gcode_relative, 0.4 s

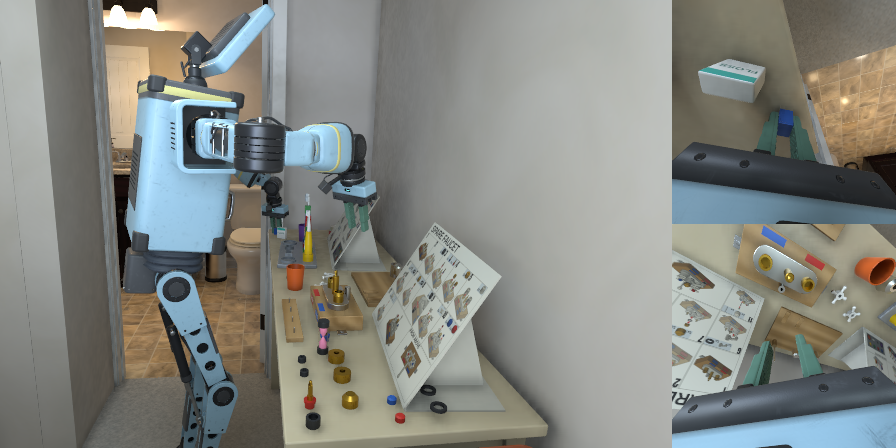R 344 -423 1046, 24 9 -97, -34 94 0, 33. L 442 455 817, 13 11 -98, -65 76 0, 17. Base. Camera -261 -1452 1317, 45 86 -22, 89 -46 4

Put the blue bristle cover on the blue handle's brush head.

T2 G91 G1 X0.6 Y-7.7 Z35.3 A0.0 B0.2 C-3.2 S0.1
